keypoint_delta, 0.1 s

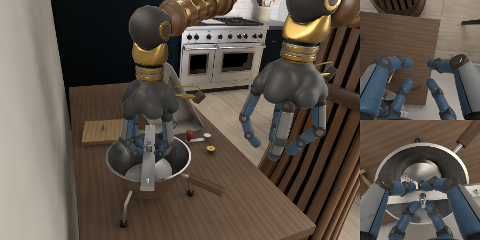R -54 365 531, 0 100 -3, -72 -2 -69, 29, tips 0 -25 176, 23 -6 175, -5 23 175, -22 10 175. L 216 291 466, 0 100 0, 95 0 -31, 49, tips 0 35 179, 34 0 179, 0 -34 179, -34 0 179. Camera 508, 3 47 88, 100 -6 0

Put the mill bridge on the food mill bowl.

R500502500491500491510500509m500500500r500500500 L500500500500500499500500499t500500500i500500500m500500500r500500500
